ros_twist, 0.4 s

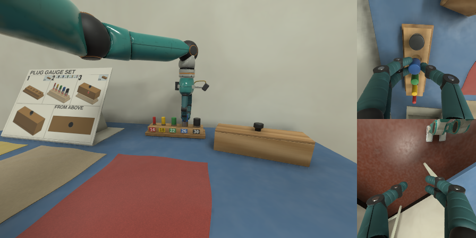R 315 -320 1005, 1 1 -100, 0 100 1, 36, tips 0 -27 146, 12 26 147, -12 26 147. L 568 435 938, 0 4 -100, -80 -60 -2, 14, tips 0 15 145, 12 -16 146, -12 -17 146. Base. Head 46 14. Camera 173 67 1065, 68 69 -25, 72 -70 0

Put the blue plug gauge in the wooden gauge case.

right_twist: {linear: {x: 0.000, y: 0.000, z: 0.000}, angular: {x: 0.00, y: 0.00, z: 0.00}}
right_gripper: {position: 0.037}
right_thumb: {thumb_x: 0.000, thumb_y: 0.000, thumb_z: 0.000}
right_index: {index_x: 0.000, index_y: 0.000, index_z: 0.000}
right_middle: {middle_x: 0.000, middle_y: 0.000, middle_z: 0.000}
left_twist: {linear: {x: 0.000, y: 0.000, z: -0.021}, angular: {x: 0.00, y: 0.00, z: 0.00}}
left_gripper: {position: 0.000}
left_thumb: {thumb_x: 0.000, thumb_y: 0.000, thumb_z: 0.000}
left_index: {index_x: 0.000, index_y: 0.000, index_z: 0.000}
left_middle: {middle_x: 0.000, middle_y: 0.000, middle_z: 0.000}
cmd_vel: {linear: {x: 0.000, y: 0.000}, angular: {z: 0.000}}
head: {pan: 0.00, tilt: 0.00}
